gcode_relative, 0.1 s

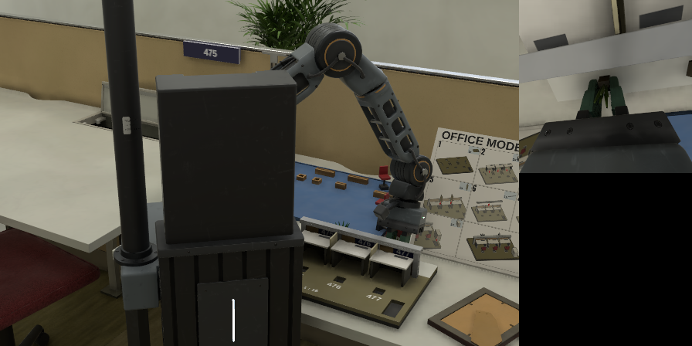R 42 -408 40, -22 19 -96, 65 76 0, 17. Base. Camera -1267 136 812, 91 -16 -39, -17 -99 0

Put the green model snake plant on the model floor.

G91 G1 X0.0 Y0.0 Z0.0 A0.0 B0.0 C0.0 S29.9
